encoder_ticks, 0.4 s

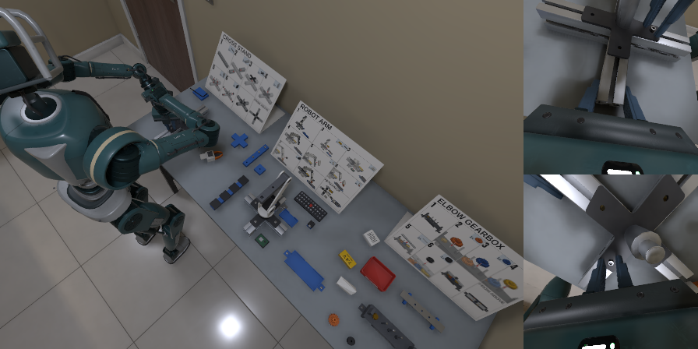R joints 65 16 -93 95 -115 83 43, 387 -1 60, 0 1 -100, 62 -78 -1, 18. L joints 53 36 -79 67 -61 61 -94, 470 114 24, -16 -72 -68, -98 21 0, 40. Torso joints 464. Base. Camera -97 -740 1158, 41 20 -89, 53 -85 5
2789,2226,995,3131,743,2991,2536,18,2652,2459,1144,2809,1353,2737,980,40,464,0,0,2048

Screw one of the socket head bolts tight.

2851,2225,921,3137,791,2931,1911,18,2652,2457,1144,2807,1354,2742,977,28,464,0,0,2048
